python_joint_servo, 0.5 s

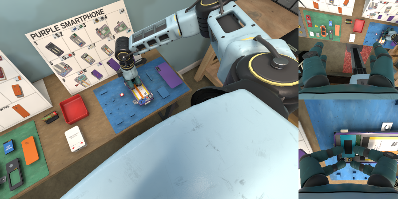R joints 77 48 -108 96 -103 64 61, 456 -226 856, 0 0 -100, -99 14 0, 18, tips 19 -17 108, 19 17 109, -19 12 106, -19 -13 107. L joints 121 28 -88 67 -70 115 -47, 508 172 1317, 0 0 -100, 0 -100 0, 112, tips 19 66 131, 19 -66 131, -19 -66 131, -19 66 131. Torso joints 780. Base. Head -40 64. Camera 103 -43 1459, 33 -28 -90, -65 -76 0
right.servo_j([1.351, 0.836, -1.886, 1.683, -1.797, 1.121, 1.062])
right.gripper.move(0.018)
right.move_thumb(0.019, -0.017, 0.108)
right.move_index(0.019, 0.017, 0.109)
right.move_middle(-0.019, 0.012, 0.106)
right.move_ring(-0.019, -0.013, 0.107)
left.servo_j([2.106, 0.495, -1.535, 1.164, -1.228, 2.012, -0.816])
left.gripper.move(0.112)
left.move_thumb(0.019, 0.066, 0.131)
left.move_index(0.019, -0.066, 0.131)
left.move_middle(-0.019, -0.066, 0.131)
left.move_ring(-0.019, 0.066, 0.131)
torso.move(0.780)
base.move(0.000, 0.000, 0.000)
head.move(-0.705, 1.116)

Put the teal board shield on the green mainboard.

right.servo_j([1.351, 0.837, -1.887, 1.685, -1.802, 1.120, 1.063])
right.gripper.move(0.023)
right.move_thumb(0.019, -0.019, 0.108)
right.move_index(0.019, 0.020, 0.109)
right.move_middle(-0.019, 0.016, 0.107)
right.move_ring(-0.019, -0.016, 0.107)
head.move(-0.704, 1.115)
